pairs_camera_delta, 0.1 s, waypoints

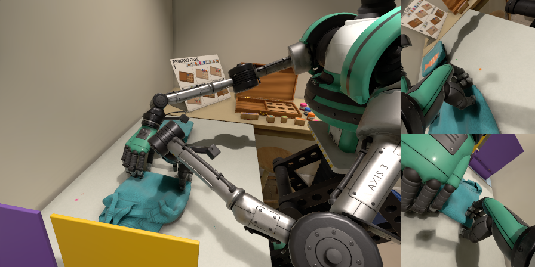R -179 117 654, -13 91 40, -30 35 -89, 36, tips 15 21 124, 21 72 125, 4 72 125, -13 73 121, -28 75 109. L -45 142 621, -5 89 45, -22 43 -88, 36, tips 15 -21 124, 21 -72 125, 4 -72 125, -13 -72 122, -28 -75 109. Base. Camera 438, 5 -88 -47

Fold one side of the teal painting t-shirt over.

R: position x=+0 y=+3 z=+2 rotation rx=+0.9 ry=+0.5 rz=-0.4 grip=-1 thumb thumb_x=+0 thumb_y=+0 thumb_z=+0 index index_x=+0 index_y=-1 index_z=+0 middle middle_x=-1 middle_y=+1 middle_z=-1 ring ring_x=+0 ring_y=+0 ring_z=+0 little little_x=+0 little_y=+0 little_z=+0 | L: position x=+0 y=+3 z=+1 rotation rx=+0.4 ry=-0.1 rz=+0.2 grip=-1 thumb thumb_x=+1 thumb_y=+0 thumb_z=+0 index index_x=+0 index_y=+0 index_z=+0 middle middle_x=+0 middle_y=+0 middle_z=+0 ring ring_x=+0 ring_y=+0 ring_z=+0 little little_x=+0 little_y=+0 little_z=+0 | base forward=+0 left=+0 turn_left=+0.0
